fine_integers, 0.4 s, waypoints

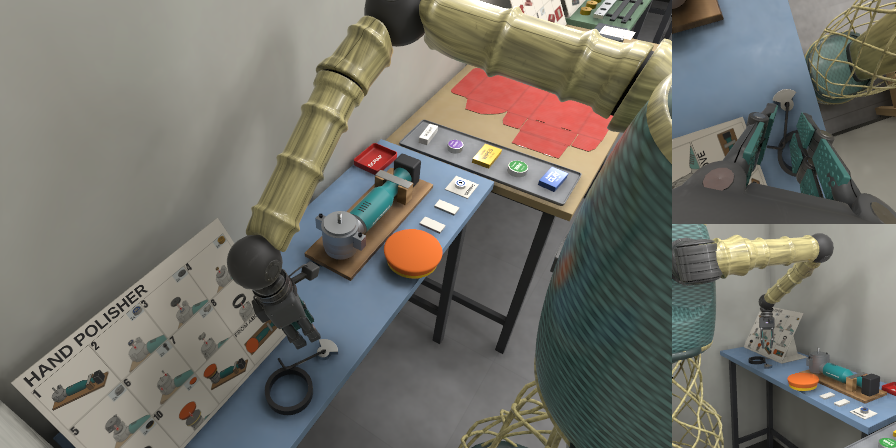R 559 153 110, -14 -21 -97, -83 56 0, 29. Base. Camera 162 527 929, 44 -55 -71, -80 -59 -4
55932,15346,10973,13714,-25654,1777,2898,0,0,0

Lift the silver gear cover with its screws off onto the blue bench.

58143,10326,14408,10703,-27927,1037,5314,-1,0,1
